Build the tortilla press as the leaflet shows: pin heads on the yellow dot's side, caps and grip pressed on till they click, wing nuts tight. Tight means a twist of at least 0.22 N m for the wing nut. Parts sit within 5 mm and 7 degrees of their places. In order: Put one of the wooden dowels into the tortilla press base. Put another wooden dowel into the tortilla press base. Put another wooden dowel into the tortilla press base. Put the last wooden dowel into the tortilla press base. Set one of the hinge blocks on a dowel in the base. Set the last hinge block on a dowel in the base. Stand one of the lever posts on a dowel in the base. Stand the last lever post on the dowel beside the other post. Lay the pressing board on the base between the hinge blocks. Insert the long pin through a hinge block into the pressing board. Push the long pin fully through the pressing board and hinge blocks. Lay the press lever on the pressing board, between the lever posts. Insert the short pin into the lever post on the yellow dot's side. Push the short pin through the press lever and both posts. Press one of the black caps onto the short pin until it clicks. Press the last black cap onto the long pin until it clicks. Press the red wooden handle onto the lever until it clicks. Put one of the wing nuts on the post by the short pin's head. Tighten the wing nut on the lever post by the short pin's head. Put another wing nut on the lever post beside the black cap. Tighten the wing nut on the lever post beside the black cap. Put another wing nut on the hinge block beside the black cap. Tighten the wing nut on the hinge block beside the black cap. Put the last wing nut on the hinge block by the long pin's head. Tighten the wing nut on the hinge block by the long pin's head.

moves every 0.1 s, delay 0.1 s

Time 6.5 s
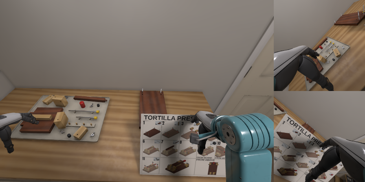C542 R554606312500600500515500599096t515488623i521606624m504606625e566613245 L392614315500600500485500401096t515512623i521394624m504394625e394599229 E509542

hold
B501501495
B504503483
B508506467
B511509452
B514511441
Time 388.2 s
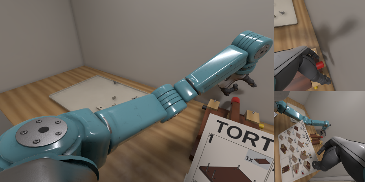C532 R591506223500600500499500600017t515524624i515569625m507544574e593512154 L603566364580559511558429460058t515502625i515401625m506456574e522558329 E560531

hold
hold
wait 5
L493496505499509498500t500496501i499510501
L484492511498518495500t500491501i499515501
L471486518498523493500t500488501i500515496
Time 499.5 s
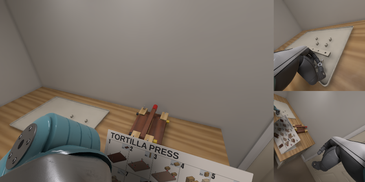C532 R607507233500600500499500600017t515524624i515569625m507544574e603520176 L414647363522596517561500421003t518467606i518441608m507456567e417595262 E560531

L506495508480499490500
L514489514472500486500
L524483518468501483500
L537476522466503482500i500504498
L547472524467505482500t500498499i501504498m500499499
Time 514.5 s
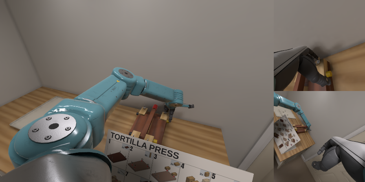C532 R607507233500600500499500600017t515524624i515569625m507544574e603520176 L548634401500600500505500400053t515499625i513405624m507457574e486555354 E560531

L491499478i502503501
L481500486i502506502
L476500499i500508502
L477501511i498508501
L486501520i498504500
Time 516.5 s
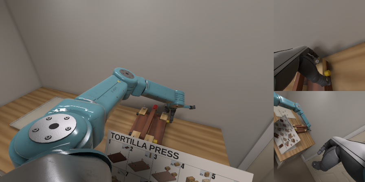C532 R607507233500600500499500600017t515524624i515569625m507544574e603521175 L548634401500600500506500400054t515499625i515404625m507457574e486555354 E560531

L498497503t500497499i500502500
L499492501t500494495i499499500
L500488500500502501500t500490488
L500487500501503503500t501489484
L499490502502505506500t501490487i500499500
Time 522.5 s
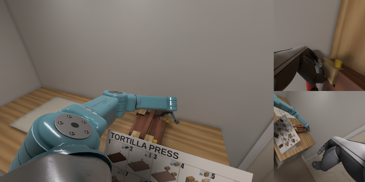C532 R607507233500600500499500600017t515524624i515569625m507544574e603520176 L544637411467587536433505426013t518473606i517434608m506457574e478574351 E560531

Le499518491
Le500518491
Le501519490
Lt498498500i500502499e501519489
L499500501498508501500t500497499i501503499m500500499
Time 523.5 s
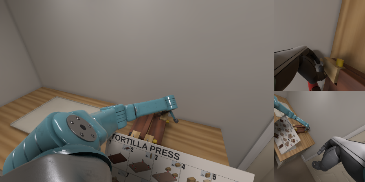C531 R607507233500600500499500600017t515524624i515569625m507544574e603521176 L543636412467587536433505426002t520467605i519443604m506457571e477586345 E560531

Lt499491497i500503500m500500497
L500502502t499490496i500504500m500500497
Lt500489495i501504499m500500497
Lt500488495i501504499m500500497
L500501502m500499498
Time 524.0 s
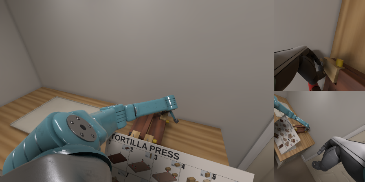C531 R607507233500600500499500600017t515524624i515569625m507544574e603521176 L543636412467587536433505426000t520465606i520449604m507457565e477586345 E560531

Lm500499498e500494504
Lt499488494i500503500e499491506
L500502502t499489495m500499499e500500500
Lt499501498i499495500
hold
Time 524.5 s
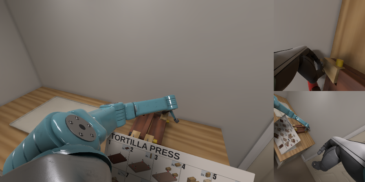C532 R607507233500600500499500600017t515524624i515569625m507544574e603520176 L543635411467587536433505426000t519460604i520449605m507455563e477584346 E560531

Lt499503500i499494501
Lt499506502i499494502
Lt499508503i499493503m500500501e499495503
Lt499507504m500501511e498488507
L499501500t499509504i499495502e498483509
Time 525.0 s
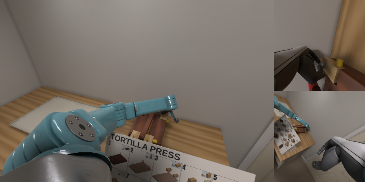C532 R607507233500600500499500600017t515524624i515569625m507544574e603520176 L543635411467587536433505426003t518465604i518439607m507455564e477584346 E560531

Lt499508503m500501508e499482509
Lt499504501e500482509
R500500500 Lt500500499e501483508
Lt500498499e502483508
Le503483507
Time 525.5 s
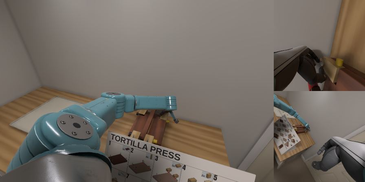C532 R607507233500600500499500600017t515524624i515569625m507544574e603520176 L543636411467587536433505426011t517472607i517435608m507457574e477575350 E560531

Le503483506
Le504483505
Le505484505
Le506484504
Le506485503
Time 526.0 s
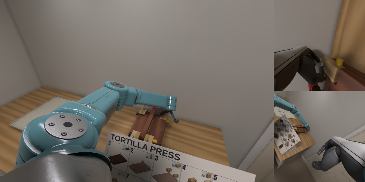C532 R607507233500600500499500600017t515524624i515569625m507544574e603520176 L543636411467587536433505426010t517471606i517435608m507457574e478566353 E560531

Le507485503
hold
hold
hold
hold
L500501500493501497500
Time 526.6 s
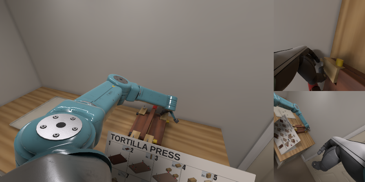C532 R607507233500600500499500600017t515524624i515569625m507544574e603520176 L543636411467587536433505426010t517471606i517435608m507457574e481561354 E560531

L501502501486503493500
L501502502483504488500
L500503501483505486500
L499502500485506486500
L500501501488509488500
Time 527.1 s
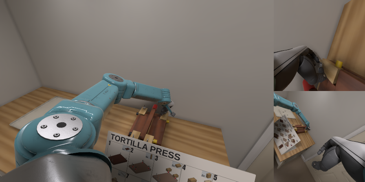C532 R607507233500600500499500600017t515524624i515569625m507544574e603520176 L544637411482597517429499429010t517471606i517435608m507457574e476560355 E560531

L500501501495513494500
L500501501501517500500
L501500500505520503500
L501500500506521504500
L501500500507522503500
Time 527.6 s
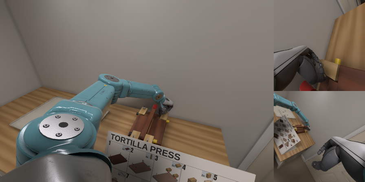C532 R607507233500600500499500600017t515524624i515569625m507544574e603520176 L544638411492599513414500449011t518471607i517435608m507457574e473561355 E560531

L501500500506521502500i500501499e500501500
L500500500504514502500
Lt497498500i500502499
hold
Lt496498500
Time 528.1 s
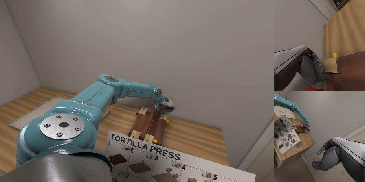C532 R607507233500600500499500600017t515524624i515569625m507544574e603520176 L544637411494597523403500474011t520472607i517434608m507457574e473561355 E560531

Lt495498499
L501501500502505500500i501503498
L501501500505513501500t495498499
L500500500508520501500t495498499
L500500500509522501500
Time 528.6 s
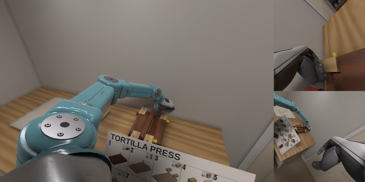C532 R607507233500600500499500600017t515524624i515569625m507544574e603520176 L545637411495596526402500482011t519472607i517435608m507457574e473562355 E560531

L500500500509522500500t495497499
L500500500509521499500t494497499
L500500500508520499500i501504499
L501500500508518499500
L501500500507515499500t493497498
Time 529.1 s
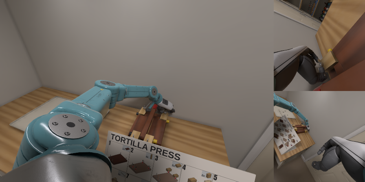C532 R607507233500600500499500600017t515524624i515569625m507544574e603520176 L545637412507591540402500518011t520471607i517434608m507457574e470566354 E560531

L501500500505513499500t492497498
L501500500503510499500t491497498i501505497
Lt490497498
hold
L501500500t489496498i501506497
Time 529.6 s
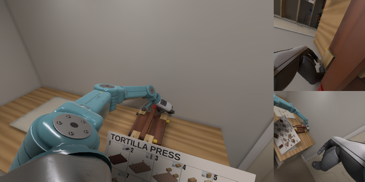C532 R607507233500600500499500600017t515524624i515569625m507544574e603520176 L545637412517588545406500535011t520471606i517434608m507457574e470568353 E560531

hold
L501500500500500501500
L501499500496490502500t488496498
L501497501492481503500
L501491501492482502500i501506497
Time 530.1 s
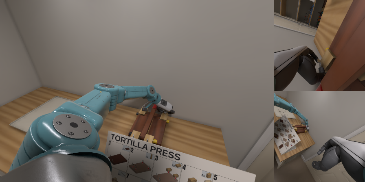C532 R607507233500600500499500600017t515524624i515569625m507544574e603520176 L545637411513589543404500529011t518471607i517435608m507457574e470568353 E560531

L501484502495488501500t491496497
L501477502496493501500t493495497i501505497e498483504
L501473502496495500500t494498498i501501498e499483505
L500474499494496501500t504510503i498489502
L499471497493497501500t506514504i498482503
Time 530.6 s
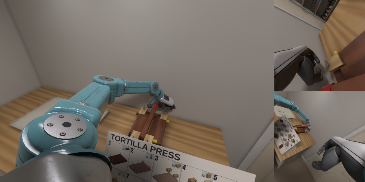C532 R607507233500600500499500600017t515524624i515569625m507544574e603520176 L545630412503594535400500508005t508468604i519440605m507457574e469560355 E560531

L497465492491496501500t504516508i497480510
L495461487489495500500t502517513i498482517
L494462484488495500500t502513513
L494466484489495500500
L495472487490496500500
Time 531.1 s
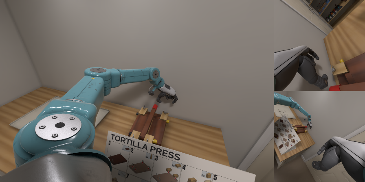C532 R607507233500600500499500600017t515524624i515569625m507544574e603520176 L543612406500598519400500500043t514492620i515411623m507457574e464553356 E560531

L496479490492497500500
L498489494t500502501
hold
L500500500
hold
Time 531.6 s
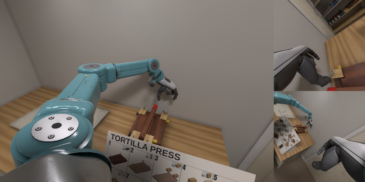C532 R607507233500600500499500600017t515524624i515569625m507544574e603520176 L542603401499600509400500495047t515495623i515411624m507457574e461550356 E560531

hold
hold
hold
L500500500
hold
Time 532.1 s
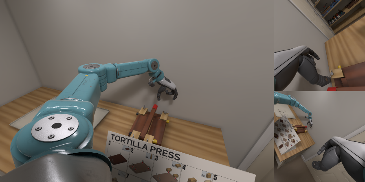C532 R607507233500600500499500600017t515524624i515569625m507544574e603520176 L541603401499600509400500495047t515496623i515411624m507457574e461550356 E560531

hold
hold
hold
hold
hold
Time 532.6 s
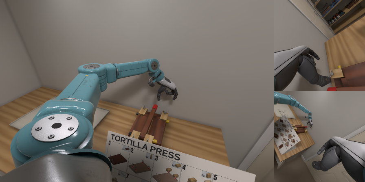C532 R607507233500600500499500600017t515524624i515569625m507544574e603520176 L541603401499600509400500495047t515496623i515411624m507457574e461550356 E560531

done
